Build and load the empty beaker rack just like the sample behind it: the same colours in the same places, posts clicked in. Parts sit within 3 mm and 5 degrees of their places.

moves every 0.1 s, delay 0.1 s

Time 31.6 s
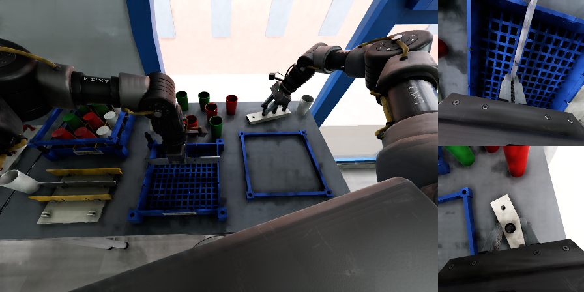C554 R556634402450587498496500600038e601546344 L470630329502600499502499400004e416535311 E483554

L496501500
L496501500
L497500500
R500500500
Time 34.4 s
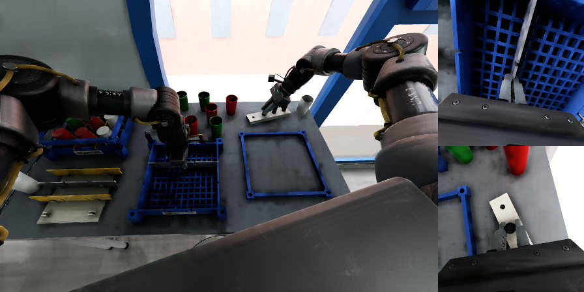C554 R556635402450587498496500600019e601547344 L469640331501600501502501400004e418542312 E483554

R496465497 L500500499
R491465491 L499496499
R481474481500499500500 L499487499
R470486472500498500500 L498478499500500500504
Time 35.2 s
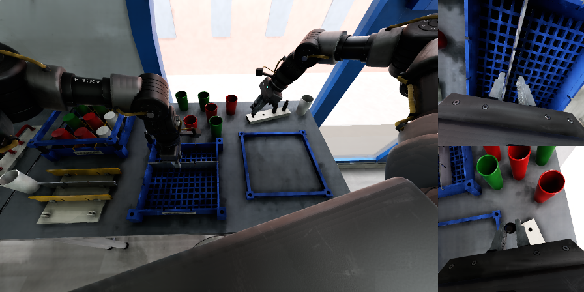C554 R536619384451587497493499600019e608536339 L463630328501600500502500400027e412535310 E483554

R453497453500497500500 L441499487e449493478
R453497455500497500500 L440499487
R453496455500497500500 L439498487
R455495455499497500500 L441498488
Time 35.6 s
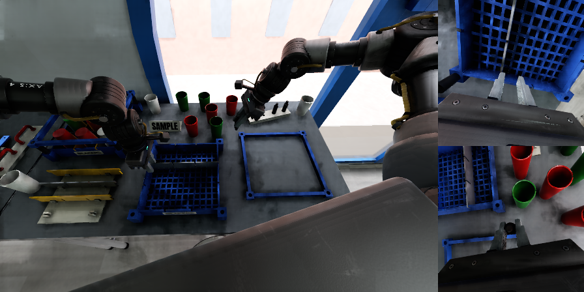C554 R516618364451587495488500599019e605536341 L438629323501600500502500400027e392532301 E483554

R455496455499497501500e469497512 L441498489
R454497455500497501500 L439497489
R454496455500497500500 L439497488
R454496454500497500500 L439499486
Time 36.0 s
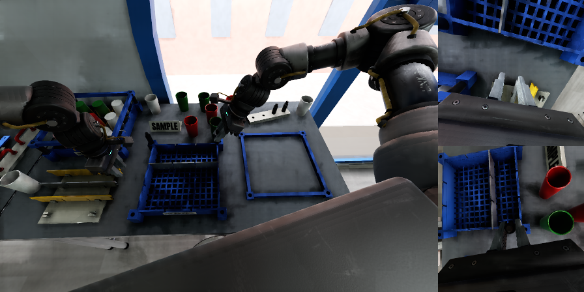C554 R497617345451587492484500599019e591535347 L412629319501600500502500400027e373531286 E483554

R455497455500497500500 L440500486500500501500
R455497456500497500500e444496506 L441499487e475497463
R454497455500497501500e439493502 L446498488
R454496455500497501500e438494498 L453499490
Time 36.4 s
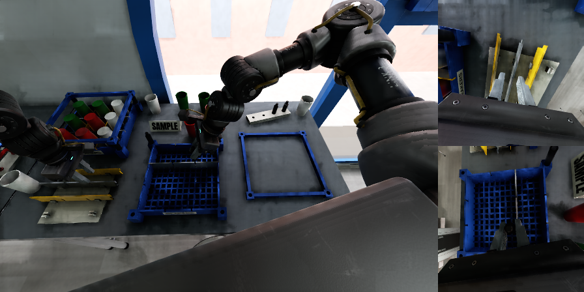C554 R477615326451587490480500598019e569534351 L387628313500600500502500400027e359531269 E483554

R454496454500497500500 L469506493500499501500
R455497455500497500500 L484512496
R455498456500497500500 L495509499
R455498455500497501500
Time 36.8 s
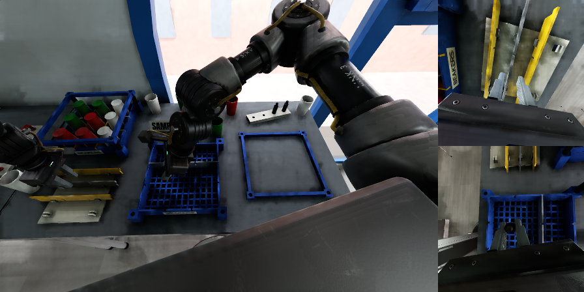C554 R457614307452587488476500597019e542532348 L376631310500600500503500400027e355532261 E483554

R455496454500497501500e442496476 L501500500
R458497456
R466504465500498500500
R475514474
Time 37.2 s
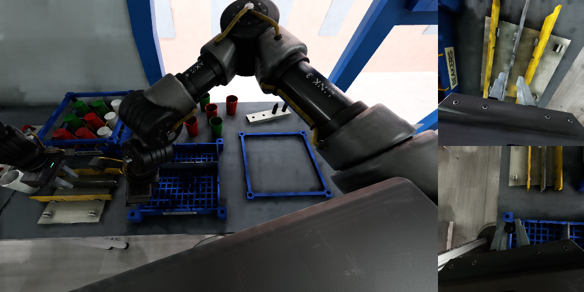C554 R439614288452587486472500596019e517531339 L376631310500600500503500400027e355533261 E483554

R486519488
R495520496
R499512500
hold
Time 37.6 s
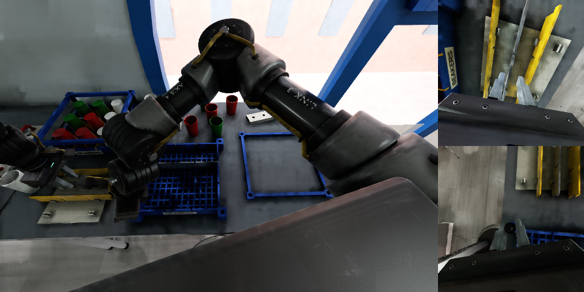C554 R433621282452587486471500596019e507537333 L376631310500600500503500400027e354533261 E483554

hold
hold
hold
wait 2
R501505502 L501511502
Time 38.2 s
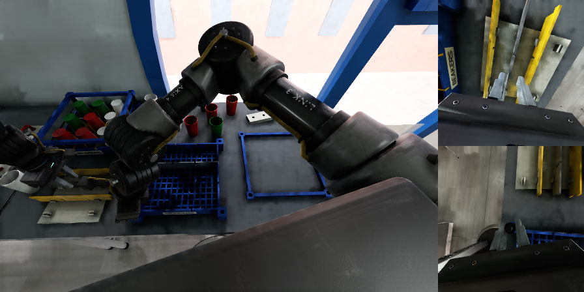C554 R433621283452587486471500596019e507538333 L376631310500600500503500400027e354533261 E483554

R501511503500499500500 L502522504
R500514503 L502524504
R499513502 L501520503500501500474
R500513500 L500513500
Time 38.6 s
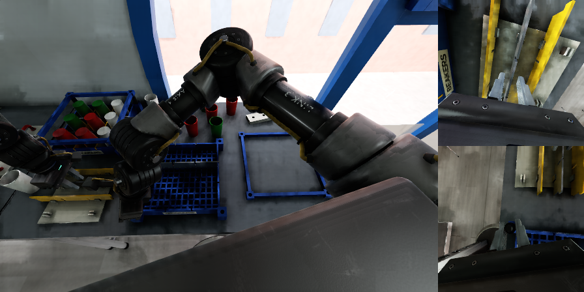C554 R433625284452587485470500595019e508542334 L376638312500600500503500400027e355537264 E483554

R499510499 L501506498
R499506499
R500505500
R500501500
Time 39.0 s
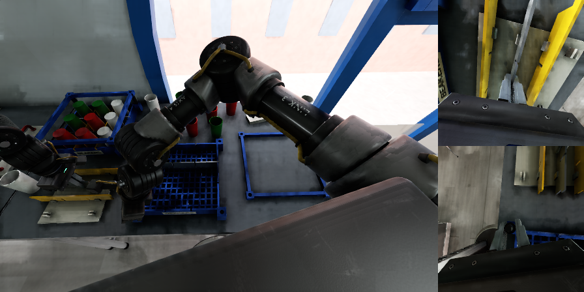C554 R432628284452586485470500596019e507545334 L376642312500600500502500400004e355539265 E483554

R501498500
R501494500
R501492500
R501493500
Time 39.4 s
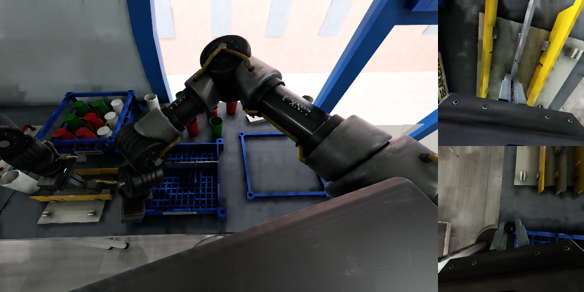C554 R433628284452586485470500596019e508544334 L376642312500600500502500400004e356539265 E483554

hold
hold
hold
R500501501
R501503501501500499515
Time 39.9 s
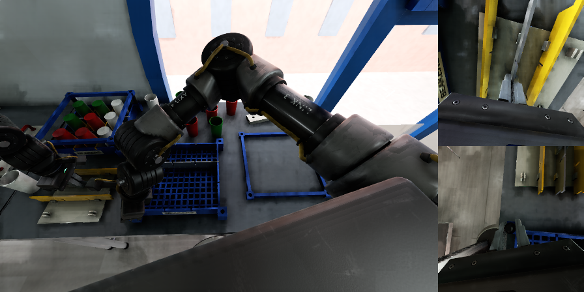C554 R433626283452586484470501596019e508543334 L376642312500600500502500400004e356539265 E483554

hold
R501500501501500500500
hold
hold
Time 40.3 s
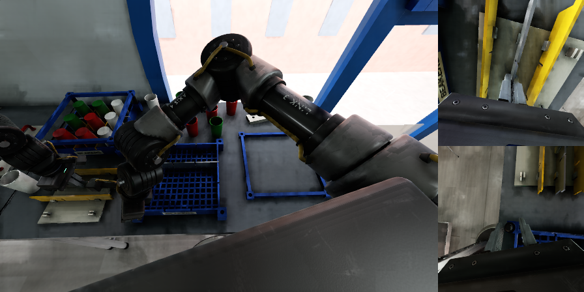C554 R433627284452586485471500596034e508544334 L376642312500600500502500400004e356539265 E483554

hold
R500498500 L500498500
R500487500 L500488500
R501475500500500500504 L501476500
R506469503500501500500e506470501 L506468500
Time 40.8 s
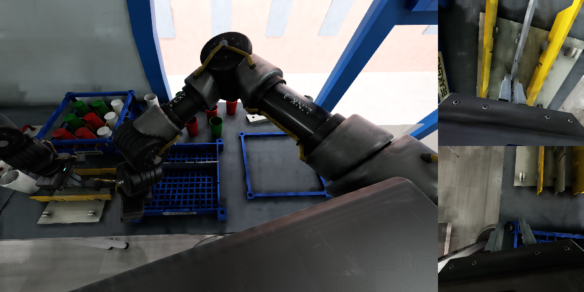C554 R433625284452587485470500596034e508542334 L376640311500600500502500400004e356538264 E483554

R513469509e515470506 L513467500
R525481522500503500500e528483515 L529476499
R536495534500504500500 L545489499
R543501542500505500500 L557497500e518493528
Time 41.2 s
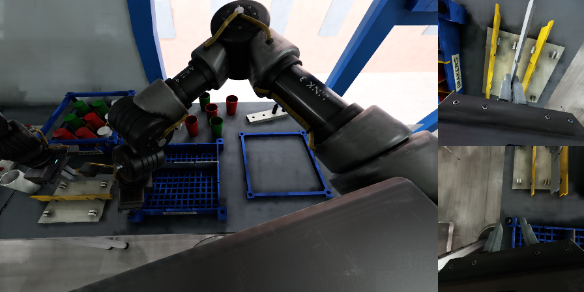C554 R439614289452587487473500596038e515531338 L382628312500600500502500400004e356531264 E483554

R547502544500505500500 L563499500
R549502543500505500500 L564498499
R550502542500505500500 L563498498500500499500
R549502542500505499500e565501512 L562497498
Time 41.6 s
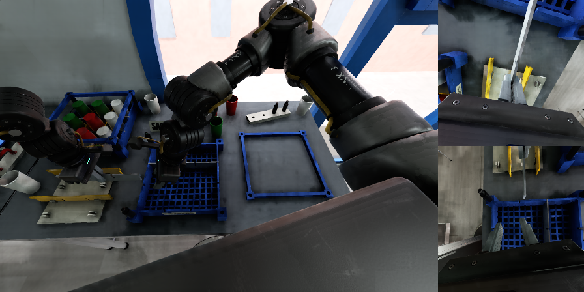C554 R458614306451586490480500598038e539532347 L408627311499600500502500400004e366529278 E483554

R548503544500506499500e566500507 L563497498
R548502544500506500500e567503502 L563498498
R550502546500505500500e568504497 L564498498
R551502546500505499500e564502492 L564498498
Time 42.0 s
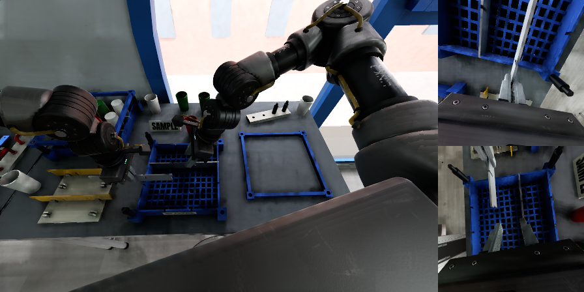C554 R479615325450586494488500599038e568534351 L435626310500600500502500400004e383529294 E483554

R549502546500506500500e559502488 L563498497
R548502545500506500500 L556499497
R548501545500505500500 L547500499
R547501543500505499500 L530507500
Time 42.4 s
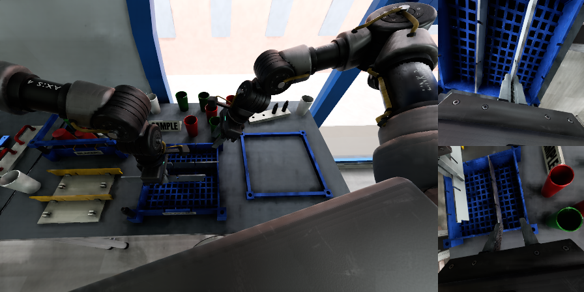C554 R500616345450586498496500600038e593535346 L460625309499600500502500400004e407529307 E483554

R546500543500506499500 L514512500
R545499543500506500500e530499484 L503509500
R547500544500505500500
R549500545501505499500
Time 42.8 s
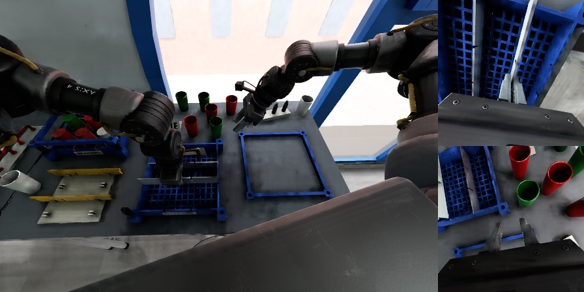C554 R520616363450586502504500600038e610536339 L469629309500600500502500400004e415532310 E483554

R550502545501506499500
R549503544500506500500 L501500500
R549503544500506500500
R549502543500505500500
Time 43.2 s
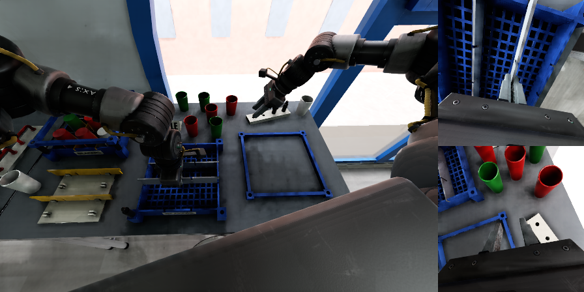C554 R542617383450586506512500599038e617537334 L469629309500600500502500400004e415532310 E483554

R549501543500505499500e496497503
R544502539501505499500
R537504533501505499500
R524511521
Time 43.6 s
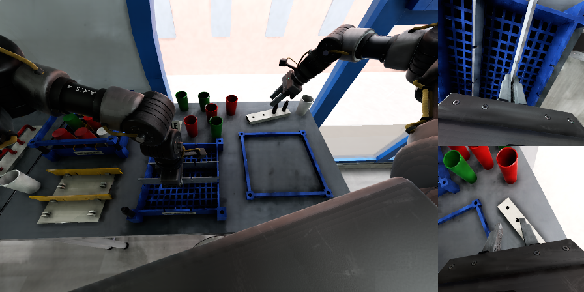C554 R562617400451586509519500598038e615537335 L469629309500600500502500400004e415532310 E483554

R511516511
R503512504500501500500
hold
hold
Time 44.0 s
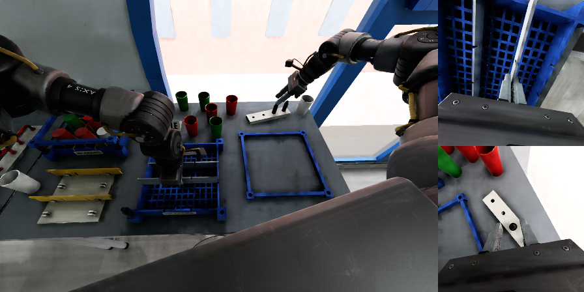C554 R570623406451587511522501598038e612540337 L469629309500600500502500400004e415532310 E483554

hold
hold
R499508500 L500502498
R499516500 L501504497500500499500
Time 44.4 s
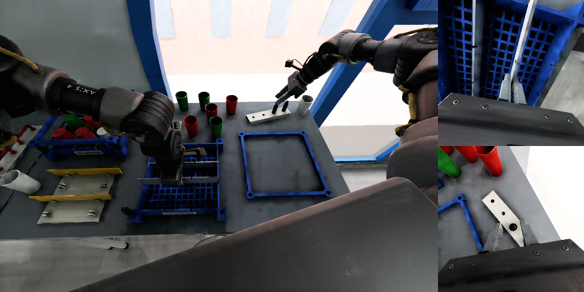C554 R569622407451587511522500597038e612540338 L469629309500600500502500400004e415532310 E483554

R500522499 L502505498
R501523500 L501505500
R501520500 L499504500
R500515500501500500462
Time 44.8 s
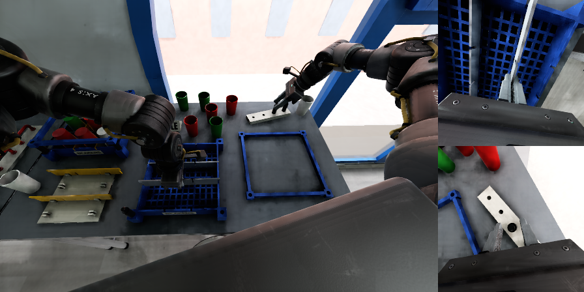C554 R570631406451587511522500597038e611545338 L470631308501600500502500400004e415534310 E483554

R500509500 L497501499
R500505500500500500500 L497501499
L497500500
L498500500
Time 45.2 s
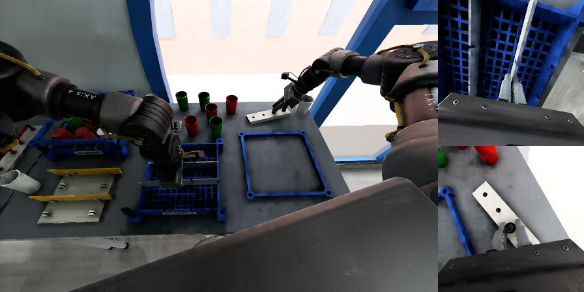C554 R570635407451586511522500597019e611548339 L469631308502600500502500400004e413535310 E483554

L498500501
hold
L499502501e503498500
L500504500
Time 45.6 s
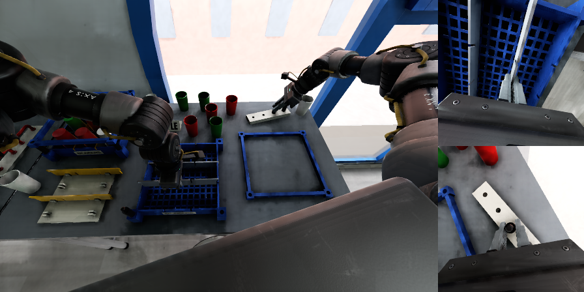C554 R569635407451586511522500597019e610548339 L468631308501600500502500400004e413535310 E483554

L500504500
hold
hold
hold
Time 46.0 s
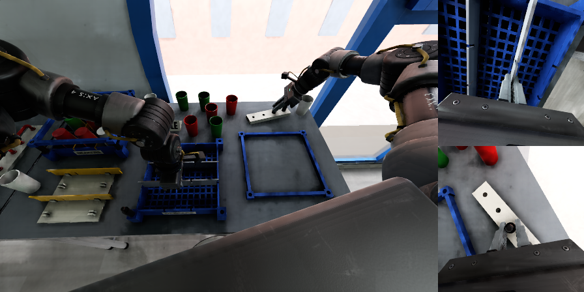C554 R570635407451587511522500597019e610548339 L469632308501600500502500400004e414535310 E483554

L500506500
L501512500
L501514500
L501513501
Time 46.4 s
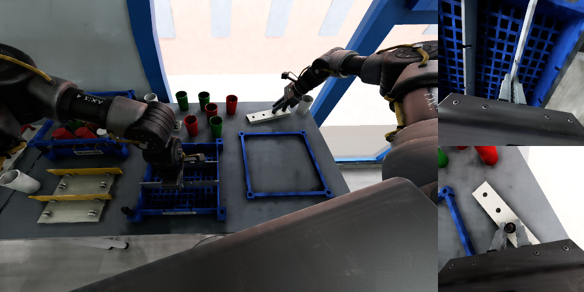C554 R570635407451587511522500597019e611548339 L469635308501600500502500400004e415537311 E483554

L500508502
L500503503
L500503504
L499504504
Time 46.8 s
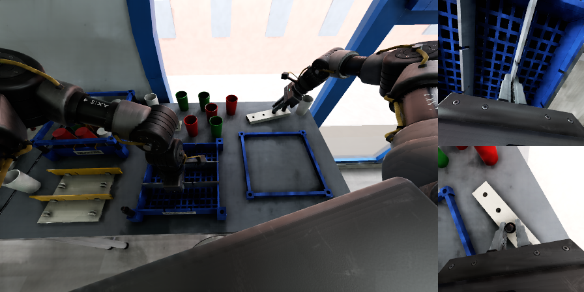C554 R570635407451586512522500597019e610548339 L469638309500600500502500400004e415539311 E483554

L499504504
L500502504
L500504502
L500506500
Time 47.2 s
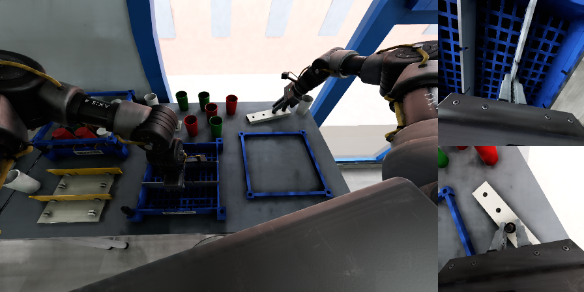C554 R570635407451586511522500597019e610548339 L469639310501600500502500400004e415540311 E483554

L500507499
L500506499
hold
hold
R501490500 L499501500500500501519
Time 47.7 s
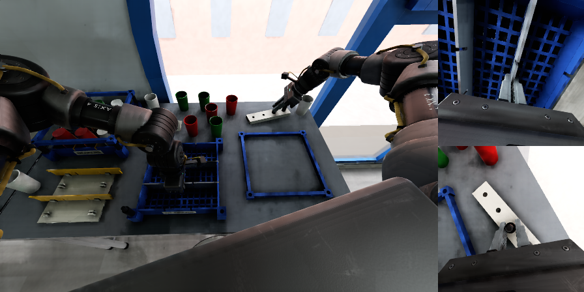C554 R569635407451586511522500597019e610548339 L469641310501600500502500400004e415542311 E483554

R501477500 L499499500
R497466498
R491464492 L499496499
R480472484 L500486499
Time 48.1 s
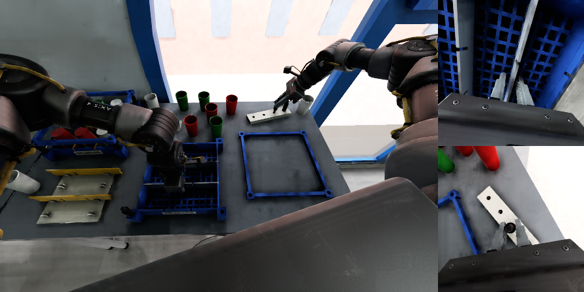C554 R569627406451587511522500597019e612543337 L469640309501600500502500400023e415541311 E483554

R469483477 L498475499500500500504
R458490471 L487475499
R452492467 L473480497
R448492463e499494500 L454489494
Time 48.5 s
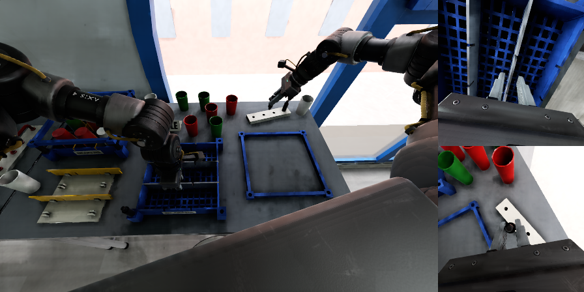C554 R557619397451587511523500597019e616538334 L467632309500600500502500400027e412535310 E483554

R448493461 L440497492
R448494460 L433499492e439494468
R449495460 L432497492
R451494462 L434497492
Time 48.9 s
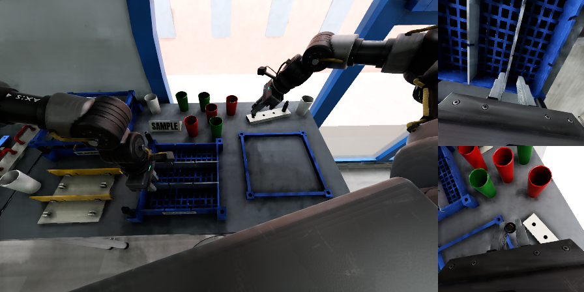C554 R535616381452587511523500597019e615537335 L444630307501600500502500400027e390532300 E483554

R452495463 L434499492
R453495464e470494515 L432499493
R456497466e467494515 L433498493
R463504472e471498513 L434497492
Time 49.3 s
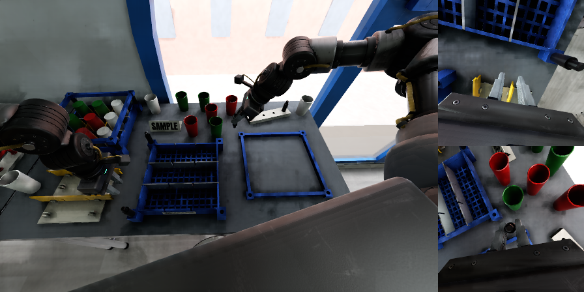C554 R514614365451587511523500597019e605535341 L415629304501600500502500400027e366531279 E483554

R472512479e474506511 L436497492e471498451
R485517489 L440498492
R495518496 L447499494
R500512500 L463506495
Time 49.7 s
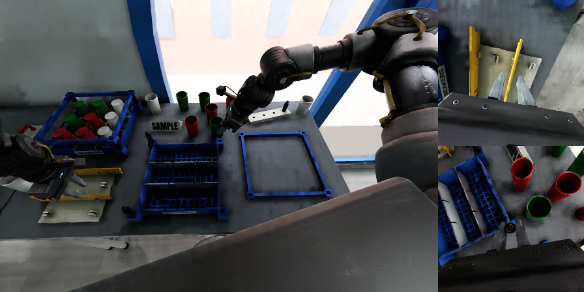C554 R502618356452587511522500597019e595537346 L388628300501600500502500400027e353531258 E483554

R500504500 L480512496
L492510498
L498504500500499501500
R501500500
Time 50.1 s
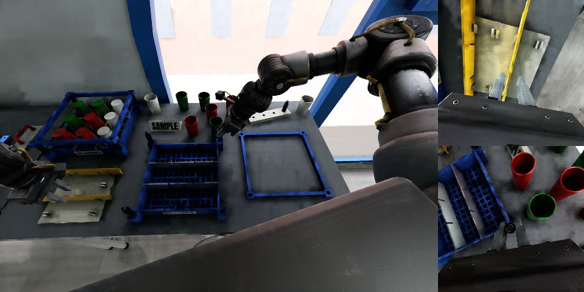C554 R502621356451587511522500597019e594539346 L376631299501600500502500400027e350534251 E483554

hold
hold
hold
R500506500 L501510501
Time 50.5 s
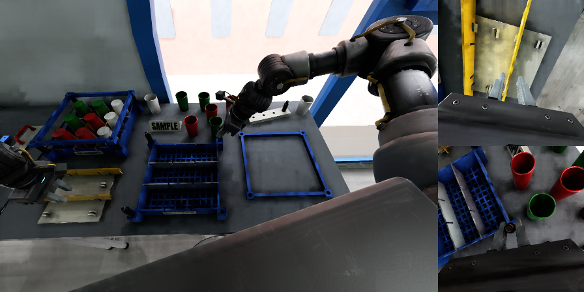C554 R502621356451587511522500597019e594539346 L376631299500600500503500400027e350534251 E483554

R501512501 L502521501500501500500
R501515501 L501525500e500519505
R500514501 L500521499500500500474e498518500
R500519501 L500514499
